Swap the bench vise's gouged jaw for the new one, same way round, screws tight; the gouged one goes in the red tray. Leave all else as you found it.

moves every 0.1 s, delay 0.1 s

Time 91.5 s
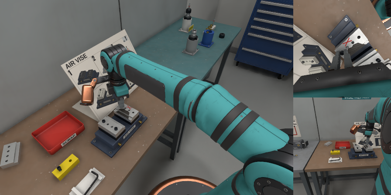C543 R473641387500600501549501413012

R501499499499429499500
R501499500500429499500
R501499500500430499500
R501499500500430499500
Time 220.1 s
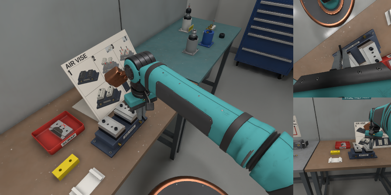C543 R495635365499600501416500446005

R504500502500492499500
R502500501500496500500
R499501499500503500500
R496501497500509500500
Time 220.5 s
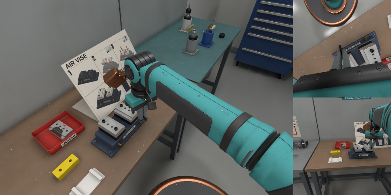C543 R496635365500600501420500440005

R494500496499513500500
R494500496499513500500
R496499497500510500500
R499499499500503500500
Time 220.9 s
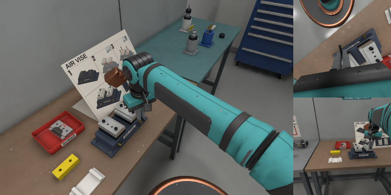C543 R495636364500600500413500450005

R502499501500496500500
R503499501500494501500
hold
hold
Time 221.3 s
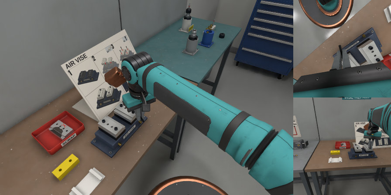C543 R495636364500600500413500450005

R501499500
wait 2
R501500500
R499501500500503500500
R492501497500516500500
R484500494500530500500
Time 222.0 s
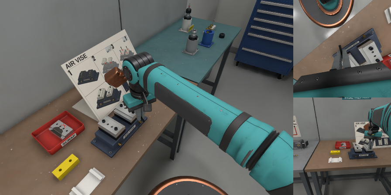C543 R495636364499600501414500449005

R478500494500540500500
R476500496500543500500
R476500499501542501500
R477500501501539501500
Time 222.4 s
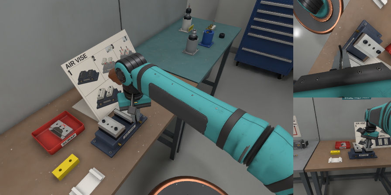C543 R489636362501600500401501485005

R480501503501534501500
R483501504501528501500
R488501503501519501500
hold
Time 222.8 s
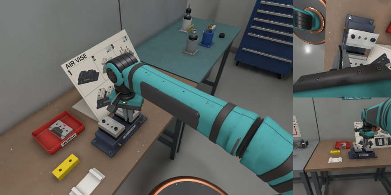C543 R483636362501600500403501524005

hold
hold
hold
R501501500500495501500
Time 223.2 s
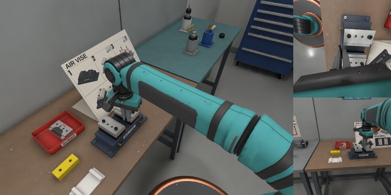C543 R482636363501600500405501532005

R505501499500491501500
R505501499500490500500
hold
hold
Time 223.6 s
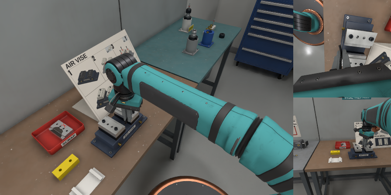C543 R483636362500600501403500524005

hold
R501500500500500501500
hold
hold
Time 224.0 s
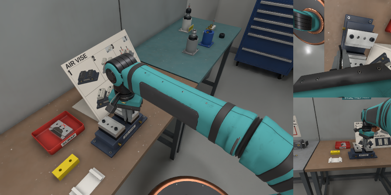C543 R483636362501600500403500523005

R501498500
R501495500
R501492500
R502489500501497500500
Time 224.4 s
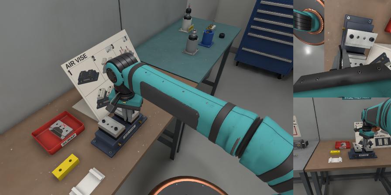C543 R483636362500600500403500523005

R508488499501486500500
R516488499500472500500
R524490500500458500500
R529493503500450501500
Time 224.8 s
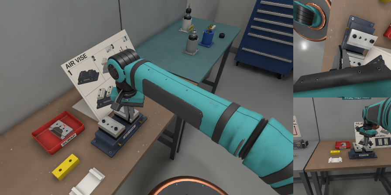C543 R486632362500600501400500505005

R530495507500445501500
R530496512500443501500
R527497517500442501500
R524497521499441501500
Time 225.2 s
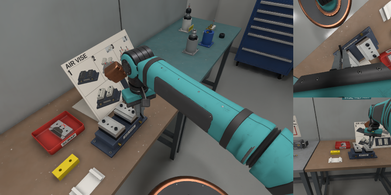C543 R495631365499600500416499445005

R520498525499440500500
R515499529498439500500
R511500532498438500500
R504501534497436500500
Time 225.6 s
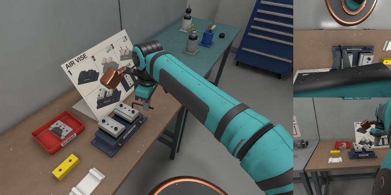C543 R501630372498600498462498407005

R498502535497434499500
R491503534496434499500
R486504531496435498500
R481504527496438497500
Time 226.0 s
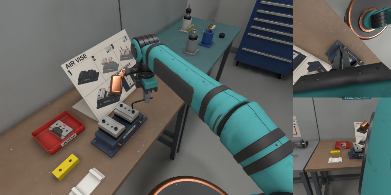C543 R500631385502600494544494410005

R478504521497441497500
R477504516498446497500
R478504510498454497500
R485502506499469498500
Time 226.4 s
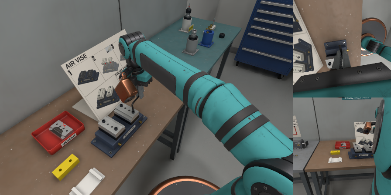C543 R493633392509599495590489457005

R492500502500484499500
hold
hold
hold
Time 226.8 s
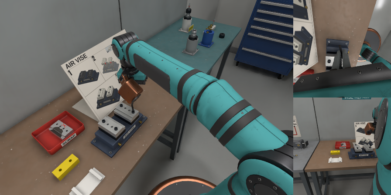C543 R490634393512599497596488476005

hold
R501499499500499500500
R501500499
R501502499
R501503499
R501503499
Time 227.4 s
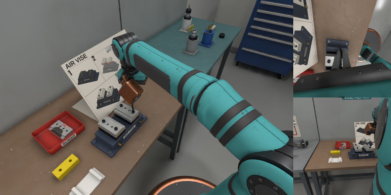C543 R490634393512599497597488477005

R500502499
hold
R499500500
R499500500500500502500
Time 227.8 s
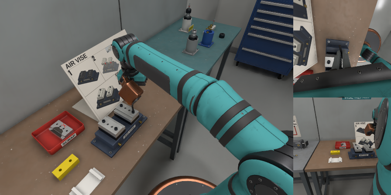C543 R490635393512599497597488477005

R499500500501500503500
R500500500502500505500
R501500499502501506500
R502500499502501506500
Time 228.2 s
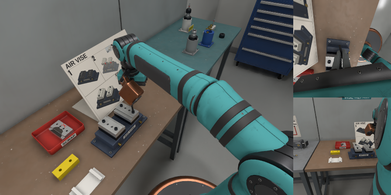C543 R490635393509599497597490478005

R502500499502501506500
R502500499502500505500
R502500499502499504500
R502500499502499503500
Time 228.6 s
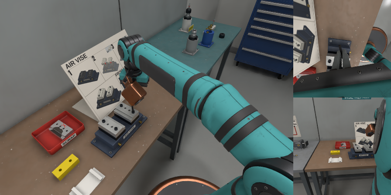C543 R490635393503600498597496477005

R501500500501498502500
R500499500500497501500
hold
R501499500500500500500
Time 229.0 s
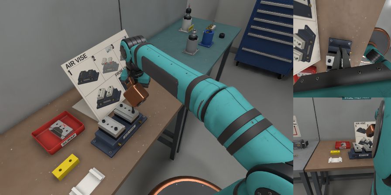C543 R490636393500600499598500479005

R503499499501503500500
R504499499501504500500
R504499499501505500500
R504499499500504500500
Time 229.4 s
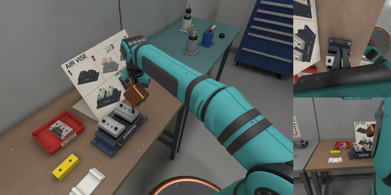C543 R490636393500600500597500477005

hold
R501499500500500500500
R500499500500498500500
hold
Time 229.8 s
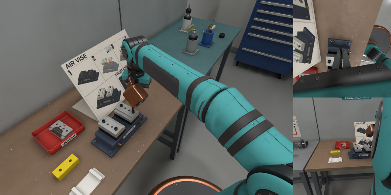C543 R491636393499600499596500474005

hold
hold
hold
R502500498501502500500
R510500495501517500500
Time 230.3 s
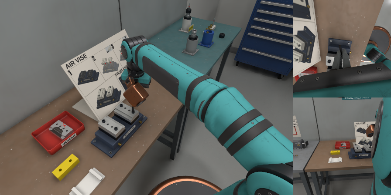C543 R491636393499600499597500475005

R519501490500533499500
R524500485500546500500
R526500480499551500500
R523501476499551500500
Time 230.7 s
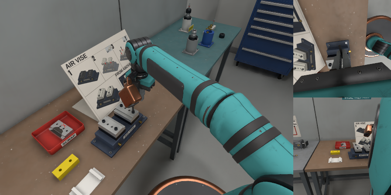C543 R495636391499600501583501444005

R520501474498550500500
R516501472498548500500
R512501471498546500500
R508501471498544500500
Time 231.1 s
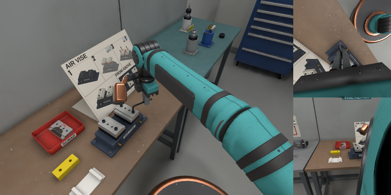C543 R501636384499600502541502409005

R505501471498542500500
R502501472498539500500
R499501473498536500500
R497501475498531501500
